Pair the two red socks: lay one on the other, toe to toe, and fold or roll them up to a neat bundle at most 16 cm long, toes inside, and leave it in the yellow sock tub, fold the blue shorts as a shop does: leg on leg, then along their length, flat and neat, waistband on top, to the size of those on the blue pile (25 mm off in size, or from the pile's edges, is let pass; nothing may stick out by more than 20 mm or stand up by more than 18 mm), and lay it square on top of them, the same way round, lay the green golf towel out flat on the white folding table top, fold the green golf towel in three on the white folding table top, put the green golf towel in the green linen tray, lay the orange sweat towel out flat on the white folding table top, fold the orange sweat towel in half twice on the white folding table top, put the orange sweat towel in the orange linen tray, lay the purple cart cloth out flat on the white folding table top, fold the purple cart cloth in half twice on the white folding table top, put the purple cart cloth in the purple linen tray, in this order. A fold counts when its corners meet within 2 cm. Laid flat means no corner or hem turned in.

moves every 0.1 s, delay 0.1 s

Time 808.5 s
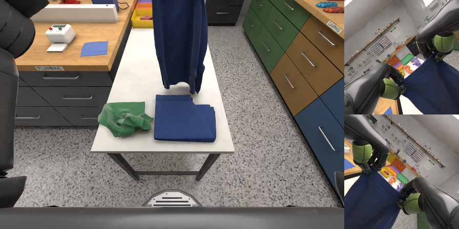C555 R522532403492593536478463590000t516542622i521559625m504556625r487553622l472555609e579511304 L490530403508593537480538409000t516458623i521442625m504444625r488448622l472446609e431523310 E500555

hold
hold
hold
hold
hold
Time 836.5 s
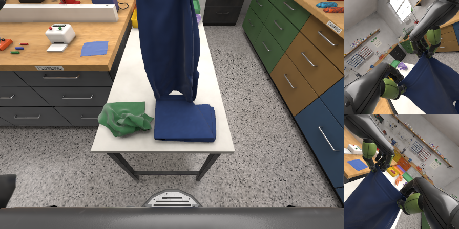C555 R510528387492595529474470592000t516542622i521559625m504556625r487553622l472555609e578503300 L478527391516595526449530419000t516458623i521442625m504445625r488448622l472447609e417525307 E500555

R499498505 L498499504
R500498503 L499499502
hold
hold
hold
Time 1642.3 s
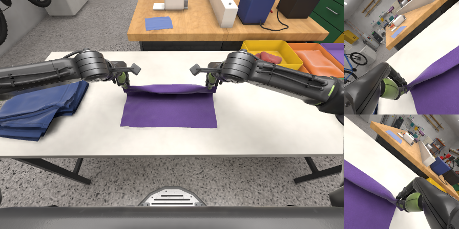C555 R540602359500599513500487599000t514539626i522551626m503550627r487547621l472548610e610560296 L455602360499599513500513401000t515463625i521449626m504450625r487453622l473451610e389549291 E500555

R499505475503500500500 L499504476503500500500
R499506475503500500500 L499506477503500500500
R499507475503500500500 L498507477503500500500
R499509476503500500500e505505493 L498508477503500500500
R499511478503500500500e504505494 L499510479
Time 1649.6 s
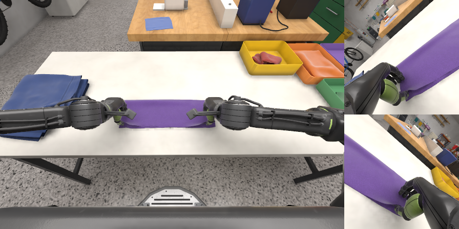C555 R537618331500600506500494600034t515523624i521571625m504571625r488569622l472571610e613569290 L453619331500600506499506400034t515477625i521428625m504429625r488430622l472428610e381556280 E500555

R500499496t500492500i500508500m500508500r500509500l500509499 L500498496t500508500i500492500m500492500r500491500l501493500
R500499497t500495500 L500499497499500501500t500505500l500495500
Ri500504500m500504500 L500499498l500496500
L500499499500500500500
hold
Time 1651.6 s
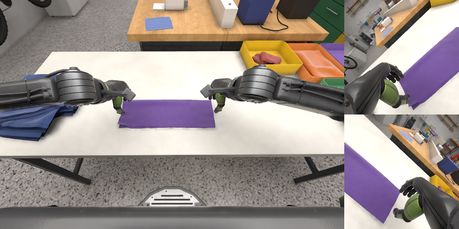C555 R541601336499600503487497599046t515517624i521578625m504577625r488578621l472581609e618559287 L460601334501600503486503401046t515484624i521423625m504423625r487422622l472420609e383548283 E500555

hold
B501500500
B508501500
B522503500
B535505500
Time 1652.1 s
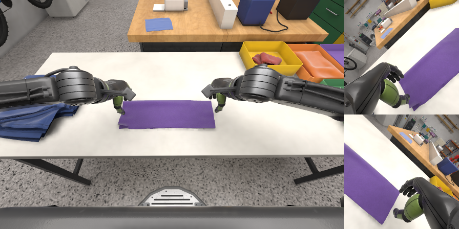C554 R541601337499600504487496599046t515516624i521577625m504578625r488578621l472581609e619559288 L460600335501600504486504401046t515484624i521423625m504423625r487422622l472420609e383548284 E500555

B541506500
B540505500
B533504500
B519502500
hold
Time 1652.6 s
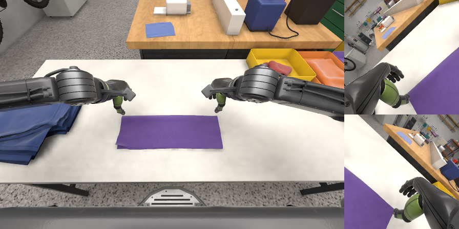C555 R541602335499600503487497599046t515516624i521577625m504578625r488578621l472581609e619559284 L460602333501600503486503401046t515484624i521422625m504423625r487422622l472420609e383548281 E500555

hold
hold
hold
hold
hold
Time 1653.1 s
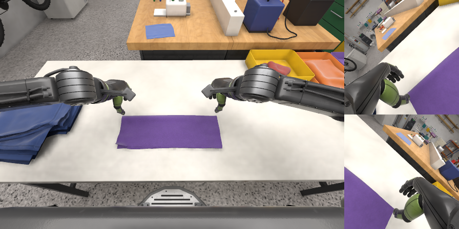C555 R541601337499600504487496599046t515516624i521577625m504578625r488578621l472581609e619559288 L460601334501600504486504401046t515484624i521422625m504423625r487422622l472420609e383548284 E500555

hold
hold
R503496499500497500500 L504497497500503500500
R507494501500494500500m500499500l500499500 L509496497500506500500t500499500
R510493503500491500500 L515494496500509500500t500500501
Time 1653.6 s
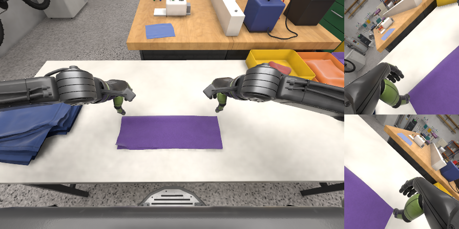C555 R542601337499600503484497599046t515516624i521577625m504578625r488578621l472581609e619559287 L461601334501600503483503402046t515484624i521422625m504423625r487422622l472420609e383548284 E500555

R512492503500488500500 L519493493500511500500
R513491502500486500500 L522493491500513500500
R512491501500485500500 L524494491500514500500t500500499
R511493501500484500500 L525494491500514500500t500500499
R510494501500484500500 L525495491500514500500
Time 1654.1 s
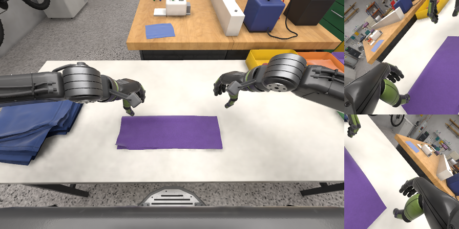C555 R548597338499600503460497592046t515516624i521577625m504577625r488578621l472580609e625555278 L472598330501600503461503408046t515483625i521422625m504423625r487422622l472420609e386547288 E500555

R509495500500485500500 L526496490500515500500e513495513
R507495500500485500500r500499500 L527497490499515500500t500499500r500501500l500501500
R506496500500485500500 L527497490499515500500t500500501i500501500
R504496500500485500500 L528497490500515500500
R503498500500484499500 L528498490500515500500
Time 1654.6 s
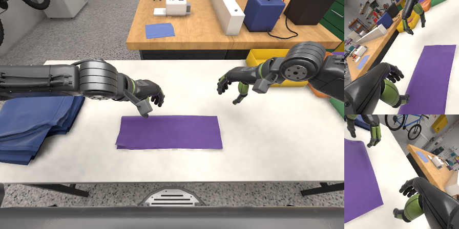C555 R552594339498600502435497576046t515516624i521577625m504577625r488578621l472580609e628554273 L487596325501600501436502423046t515483625i521423625m504423625r487422622l472420609e393545296 E500555

R502499499500484499500 L528498489500515500500
R500500499500485500500e499498502 L529499489500514500500t500500499
R499500498500485500500t500501500 L530501489500515500500t500499499
R498501498500485500500i500499500 L531502489500515500500
R496504496500484499500 L531503488500515499500
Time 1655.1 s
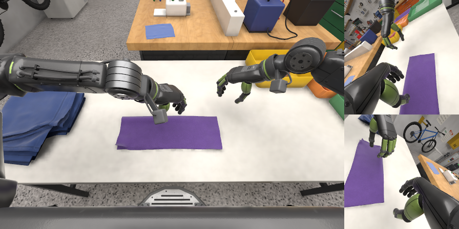C555 R553595339498600501416498554046t515517624i521577625m504577625r488578621l472580609e628554273 L504597320500600501417501444045t515483624i521423625m504423625r487422622l472420609e405545305 E500555

R495505495500484499500 L532504488500515499500e528501514
R494506494500485500500t500501500m500499500r500499500l500499500 L533505488500515500500t500499500r500501500l500501500
R493508494500485500500 L534507487500515500500t500500501m500501500
R492510493499485500500 L534509486500516500500
R490509492500485500500 L535509487500516499500
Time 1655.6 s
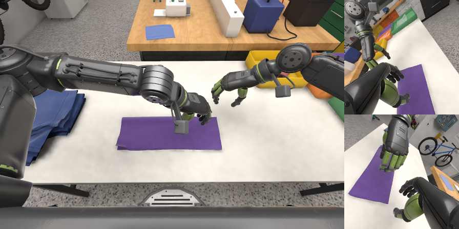C555 R550601336499600500404498527044t515518624i521577625m504576625r488577622l472579609e626557277 L522601313500600500405501470044t515483625i521423625m504423625r487423622l472421609e421548313 E500555

R488510492500485499500i500499500 L535510487500515499500t500498499
R489510493500486499500 L531509488500513500500t500500499i500501500
R490509493500489500500 L526508490500511500500
R492507494500492500500 L519506493500508499500t500501500
R494504496500495500500 L512504495501505499500e514501502
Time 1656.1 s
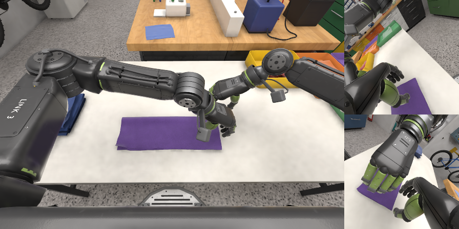C555 R545606332499600500400499502043t515518624i521576625m504576625r488577622l472579609e622560281 L539607307500600500400500495044t515482624i521424625m504424625r487423622l472421609e439552316 E500555

R496501498500497500500e499502503 L505501497
L501499498500501500500
hold
hold
hold
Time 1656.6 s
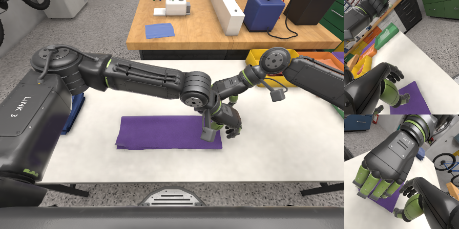C555 R544606332499600500400499498043t515518624i521576625m504576625r488577622l472579609e621560283 L542606307501600500400501499044t515482624i521424625m504424625r487423622l472421609e443550317 E500555

hold
hold
L498499499
R498499499
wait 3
R500502498 L501502499
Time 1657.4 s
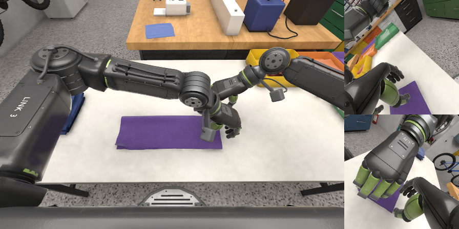C555 R544606332499600500400499498043t515518624i521576625m504576625r488577622l472579609e621560283 L542606307501600500400501499044t515482624i521424625m504424625r487423622l472421609e442550317 E500555

R501505498 L502505499
R502509498500500501500 L503507499500500501500
R503512498500501502500 L504509500
R503513498 L504512500500500501500
R502514498501500501500 L504513499
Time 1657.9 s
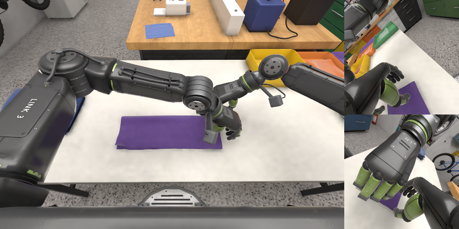C555 R545611331497600500400497499043t515518624i521576625m504576625r488577622l472579609e622561281 L544610307499600500400499499044t515482624i521424625m504424625r487423622l472421609e444552317 E500555

R501515499 L502514499500500501500
R501515499 L501514499
R500513499 L500512499
R499510499 L499510499
R499507499 L499507499
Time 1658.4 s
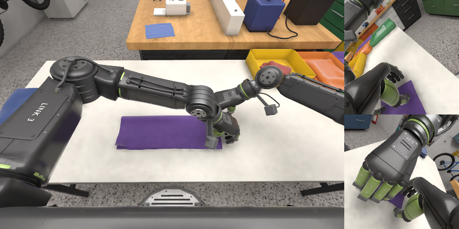C555 R546619331496600500400496499043t515518624i521576625m504576625r488577622l472579609e622565280 L545618307498600500400498499044t515482624i521424625m504424625r487423622l472421609e447557317 E500555

R499504499 L499505499
R499502499
hold
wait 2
L499500500
R499500499 L499501500
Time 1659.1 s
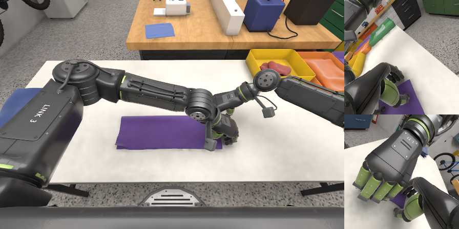C555 R546621331496600500400496499043t515518624i521576625m504576625r488577622l472579609e622566280 L545620307498600500400498499044t515482624i521424625m504424625r487423622l472421609e447558316 E500555

R499501499 L499502499
R499502499 L499502499
R499503499 L499502499
L499502499
R499502499
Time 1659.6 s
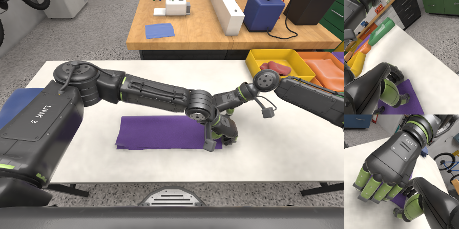C555 R546621332496600501400496499043t515518624i521576625m504576625r488577622l472579609e621566280 L545621307498600500400498499043t515482624i521424625m504424625r487423622l472421609e447559316 E500555

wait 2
L499502499
R499502499500500499500
hold
R499501499500500499500
hold
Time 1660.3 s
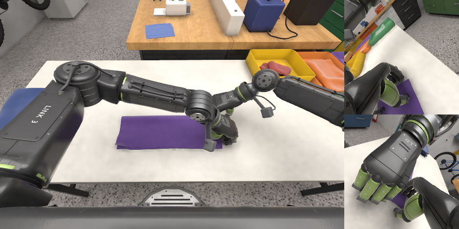C555 R546621332498600501400498499043t515518624i521576625m504576625r488577622l472579609e621566281 L545621307498600500400498499044t515483624i521425625m504424625r487423622l472421609e447559316 E500555

Lt501499500
Li501499500
Lt501499501i501499501
Ri500501500
R499501499t500503500i500499500m500499500r500494500l500494500 L498502499t501497500i500501500r500506500l500506500
R498502499t500507499i500497500m500498500 L497502499t501492499i500504499m500503500r500507500l500507500
R497502499t501512498i500494499m500497499 L496502499t501487498i499507499m500504500
R496501499t501515497i500493499m500496499r500498500l500498500 L496501499t501485497i499507499m500505499
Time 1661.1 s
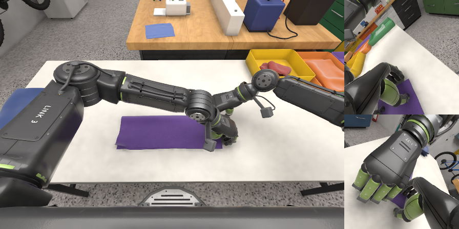C555 R546621332498600501400498499042t515518624i521575625m504575625r488573622l472574609e621566281 L545621307498600500400498499042t515481624i521425625m504424625r487428622l472426609e447559316 E500555

R496501499t500509499r500498500l500497500 L496501499t501490498r500502500l500502500
R497501499t500508499i500494500m500496500r500497500 L496501499t501490498i500506499m500505499r500503500l500504500
R497501499i500495499m500496500r500496500l501496500 L496501499r500504500
R497501499t500506499i500495500m500496500r500496500l501497500 L496501499i500506499
R497501499t500505499i500495499m500496500r500496500l500496500 L495501499t500495499i500505499m500504500r500503500l500503500
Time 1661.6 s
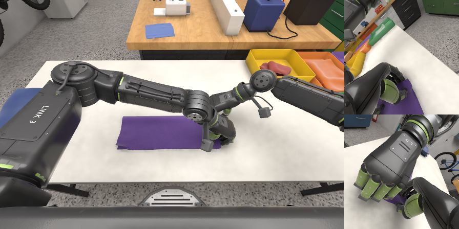C555 R544622332498600501400498499020t516533622i521567624m504570624r488568621l472570609e620566282 L543622307498600500400498499020t516467622i521433624m504431624r488433622l472431609e445559316 E500555

R497501499t500504499i500495500m500497500r500497500l500496500 L495502499t500496499i500504499r500503500
R497502499t500504499i500495499m500497500r500497500l500496500 L496502499t500496499i500504500m500503500r500503500l500503500
R497502499m500497500r500497500 L496501499m500503500r500503500l500503500
R497502499t500503500i500497500r500497500l500498500 L495502499t501497500i500503500
R497501499i500497500m500498500l500498500 L495502499t501497500m500503500r500502500l501502500
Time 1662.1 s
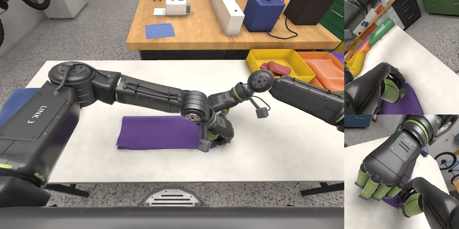C555 R542622332498600501400498499009t516539621i521562623m504564624r488563622l473565609e620567282 L542622307499600500400499499010t515461621i521438624m504435624r488437622l472435609e444560316 E500555

R497502499t500504499r500498500 L495502499i500503500m500503500r500502500l501502500
R496502499t500505499i500497500m500498500r500498500l500498500 L495502500t500497500i500503500r500502500l500502500
Rm500498500r500498500l500498500 L495502500i500504500m500503500r500503500l500502500
Rt500506498i500497500m500498500r500498500 Lt500497499i500504499m500503499r500503500l500503500
Rt500507498m500498500r500498500l500498500 Lt500497499i500504499m500504499r500503500
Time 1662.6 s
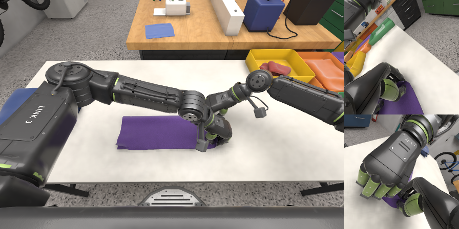C555 R541622332498600501400498499007t516538622i521559624m504562624r488560622l472562609e619567283 L540622307499600500400499499003t516458621i521441624m504438624r487440622l472438609e442560316 E500555

Ri499497499m500498500 Lr500503500l500503500
Rl500498500
Rt500507498i499496499m500498500r500499500 Lt501497499i500503499
R499502499i500496499
Rr500499500
Rt501508498i500495499r500499500l500499500
Rr500499500 Lm501502500r500501499
Rm500498500r500499500
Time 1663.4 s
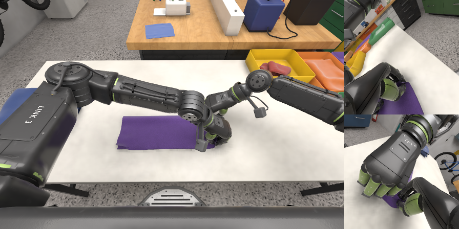C555 R541622332498600501400498499005t516539623i521558624m504559624r488557622l472558609e619567283 L540622307499600500400499499000t516456621i521443623m504440624r487443622l472442609e442560316 E500555

Rt500509497i500495499r500499500l500499500
Rr500498500 L498502499
Ri500494499m500499500l500498500
Rt500510497m500499500
Rt501512496i499493498m500498499 Lt501495499i500504500m500502500
R499502499t501513495i499492497m500498499r500499500 L498501499i500504499
R499501499m500498499l500499500 Lt501494498i500505499r500501500l500501500
R499500499 L498501499t501493497i500506498m500503499r500502500l500502500
hold
